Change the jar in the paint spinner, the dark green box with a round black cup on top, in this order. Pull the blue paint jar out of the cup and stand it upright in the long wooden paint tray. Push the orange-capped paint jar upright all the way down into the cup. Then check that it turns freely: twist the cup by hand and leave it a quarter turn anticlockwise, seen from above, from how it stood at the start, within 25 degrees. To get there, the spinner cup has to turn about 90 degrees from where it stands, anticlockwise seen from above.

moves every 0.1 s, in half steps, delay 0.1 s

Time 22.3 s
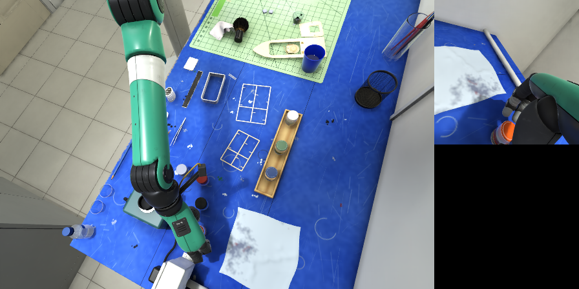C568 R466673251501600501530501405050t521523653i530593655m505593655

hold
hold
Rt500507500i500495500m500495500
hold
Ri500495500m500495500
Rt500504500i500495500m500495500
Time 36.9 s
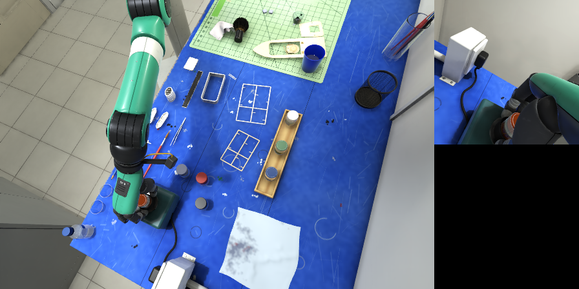C568 R429663271501600500453500412037t522529653i530586655m505586654

R500498500500472500500i500489497
R500498500500474498500
R500498502500474498500
R500498502500472500500
R500498502500474500500
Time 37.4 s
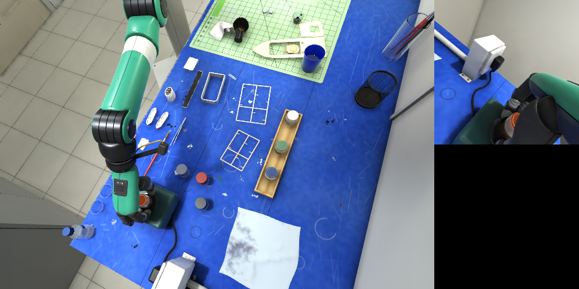C568 R430663271501600500478500402036t521529653i530586654m505586654

R502498502500474500500
R500498502500472500500
R500498502502472498500
R500498502502474498500
R502498502500474500500
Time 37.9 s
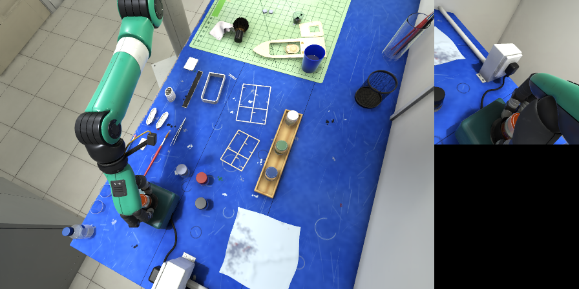C568 R430663272501600500505500400036t521529653i530586654m505586654

R502498502500474500500
R500498502500474498500
R500498502500472498500
R500498502500472500500
R500498502500474500500
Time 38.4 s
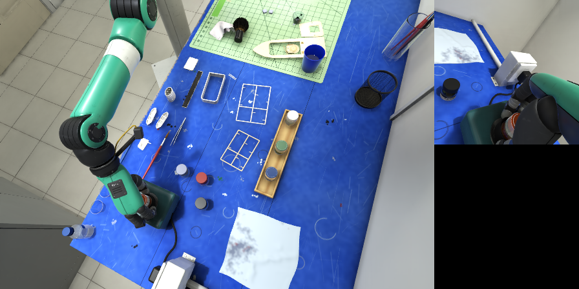C568 R430663272501600500531500405036t520529653i530585654m505586654

R500498502502474500500
R500498502502474500500t504515497i499491498m501494498
R500498502500474500500
R500498502500476498500
R500498502502480498500
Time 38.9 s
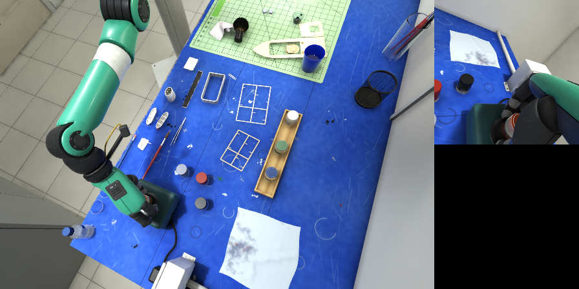C568 R430663272500600500554500416036t521529653i529586654m506586654

R500498502502484500500
R500498502500486500500
R500498502500490500500
R502498500500494500500
hold
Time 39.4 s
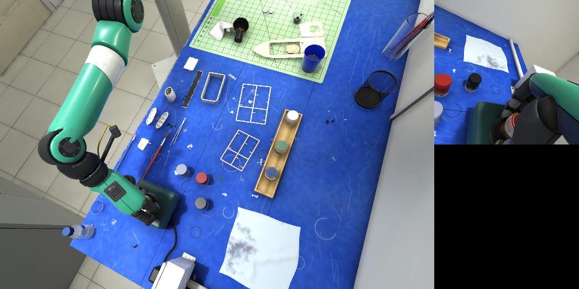C568 R430663273500600500565500424036t522529653i529586654m506586654

hold
Rt501512498i500493499m500496499
Rt500504500i500498500m500499500
Rt500499500i500501500m500501500
Rm500501500
R500500502t501499500i500502500m500502500
Rt501499500i500503500m500503500
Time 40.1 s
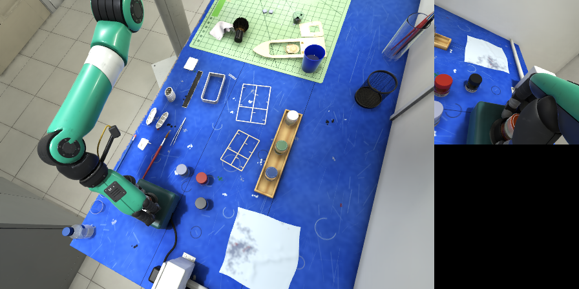C568 R430663273501600500565500424040t521526653i529587655m506587655

Rt500495500i500506500m500506500
Rt500491500i500510500m500510500
hold
hold
hold
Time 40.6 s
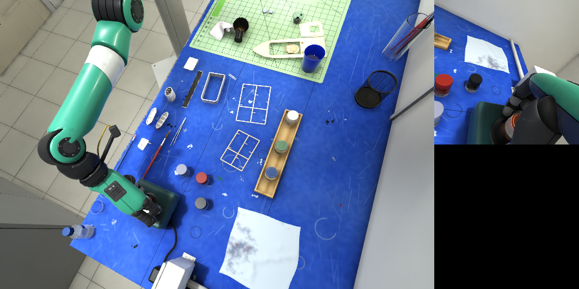C568 R430663273501600500565500424057t522519653i530597655m506597655

hold
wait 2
R500494500t500497500i500503500m500502500
R500486500t500498500i500502500
R500478500t500495500i500505500m500505500
R500470500t500498500i500502500m500502500
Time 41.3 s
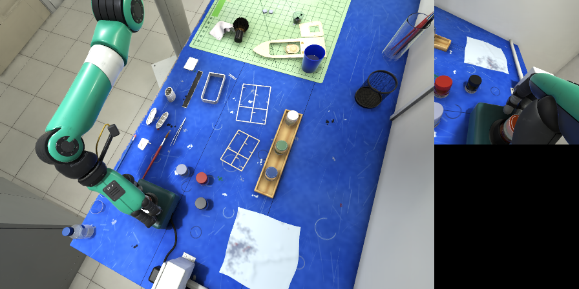C568 R430661273501600500565500424064t522516653i530600655m505600655

R500462500t500495500i500506500m500505500
R500456498t500498500i500502500m500502500
R500454500t500494500i500506500m500506500
R503456504t500498500i500502500m500502500
R503456504502502500500t500494500i500506500m500506500
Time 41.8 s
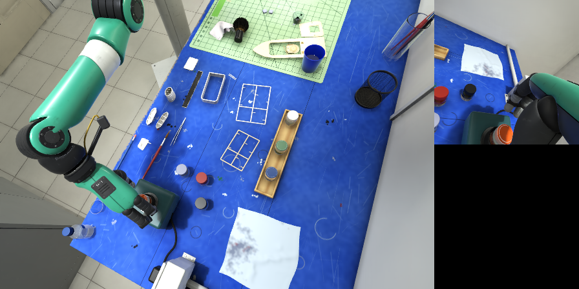C568 R430650273500600500565500424076t521510654i530607655m505607655

R504454501502504500500t500497500i500502500m500503500
R505452503500506500500t500493500i500506500m500507500
R505452507500506500500t500497500i500503500m500503500
R506454511502508500500t500494500i500506500m500506500
R508454513502508500500t500497500i500503500m500503500
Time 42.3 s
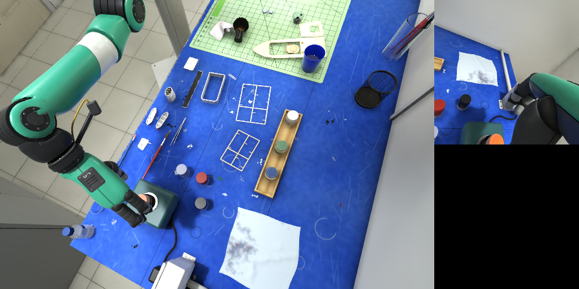C568 R431637274501600500561500421089t521503654i530613655m505613655

R513456514500508500500t500494500i500506500m500506500
R515458516500508500500t500497500i500503500m500503500
R518462521502508500500t500494500i500506500m501506500
R518464523502508500500t500497500i500503500m501503500
R519466525500508500500t500494500i500505500m500506500
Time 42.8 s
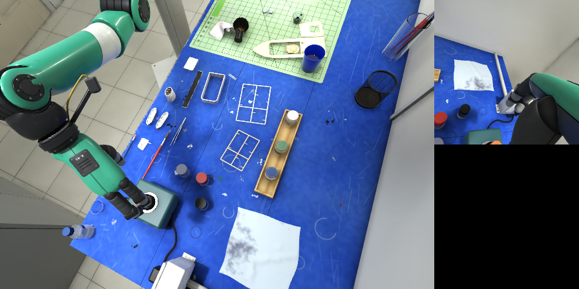C568 R435625279501600501555500416105t521495654i530621655m506621655

R519468525500506500500
R521474525502506500500t500495499i500504500m500505500
R518480523502506500500i500503500
R511486516t500496499i500504499m500505500
R506492509502502500500i500503499
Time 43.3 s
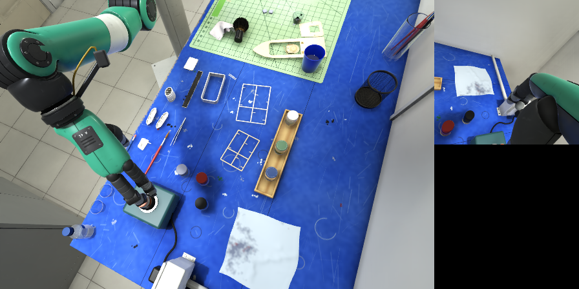C568 R440618286501600500549500413117t521489653i530627655m506627655

R503496504
R502498502500500500500
hold
R500500500
hold
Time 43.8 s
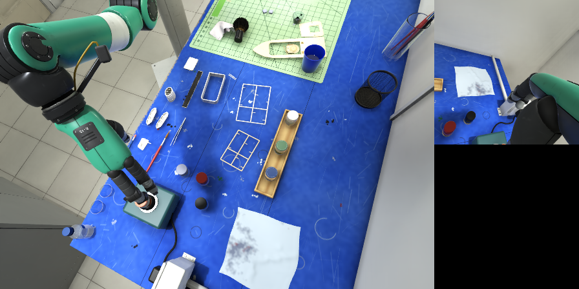C568 R441617287501600500549500413119t521486652i530630654m506630655

hold
hold
hold
hold
hold
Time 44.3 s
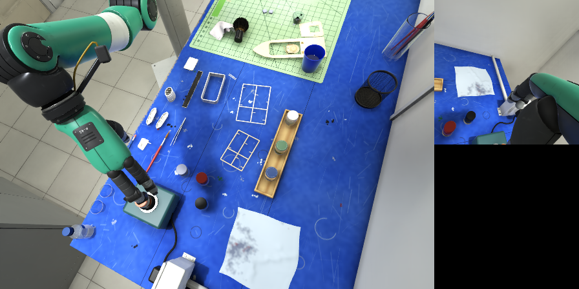C568 R441617287501600501549500413119t521486652i530630654m506630655

hold
hold
hold
hold
hold
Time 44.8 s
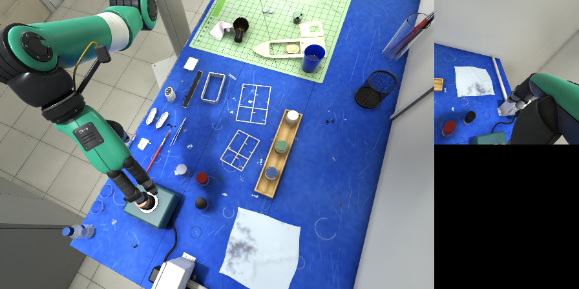C568 R441617287501600501549500413119t521486652i530630654m506630655

done
